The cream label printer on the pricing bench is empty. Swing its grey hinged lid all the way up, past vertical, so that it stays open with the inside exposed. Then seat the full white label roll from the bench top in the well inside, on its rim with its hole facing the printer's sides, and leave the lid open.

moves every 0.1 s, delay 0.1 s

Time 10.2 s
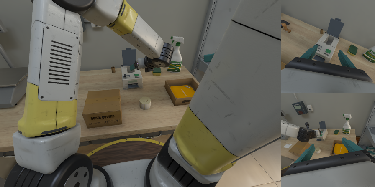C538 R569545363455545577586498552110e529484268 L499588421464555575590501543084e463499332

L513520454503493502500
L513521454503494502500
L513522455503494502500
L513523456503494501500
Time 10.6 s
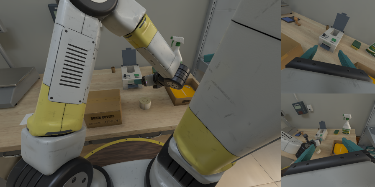C538 R569545364455545577586498552110e529484268 L505597401456550574586501551084e475502332

L512525460503495501500
L510524465502496501500
L507519474501497501500
L504512483
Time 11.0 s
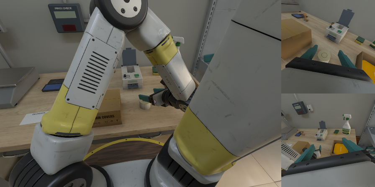C538 R569545364455545577586498552110e529484268 L511608384449546573582500557084e490508333

L502506491
L500502496
hold
hold
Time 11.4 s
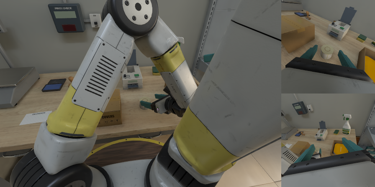C538 R569545364455545577586498552110e529484268 L512611379448545573581500558084e494511334

L497507502e501507508
L496517504
L494522505
L494522505
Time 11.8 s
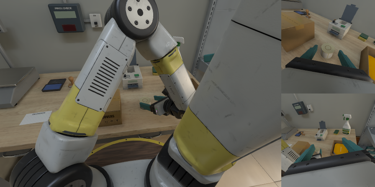C538 R569545364455545577586498552110e529484268 L511616381448545572581500558084e495514336

L495518504
L497513504
L497509503
L497507502
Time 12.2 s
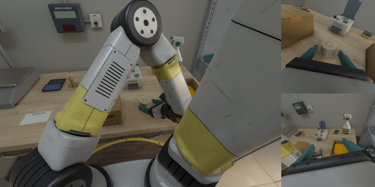C538 R569545364455545577586498552110e529484268 L509624383448545572581500558084e497519340

L498504501
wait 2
L499499498500500500460
L499499498500500500460
L499499499500500500460
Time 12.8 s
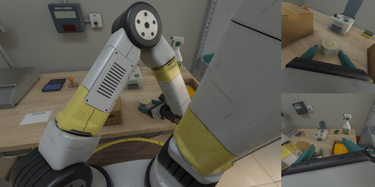C538 R569545364455545577586498552110e529484268 L509626384448545572581500558084e498520341

hold
hold
L499499499500500499460
L499499499500500499490
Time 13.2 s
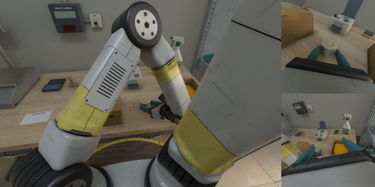C538 R569545364455545577586498552110e529484268 L509625384448546572581500558061e498520341

L499500499501500500490
L500500499501500500490
L500500499500500500500
hold
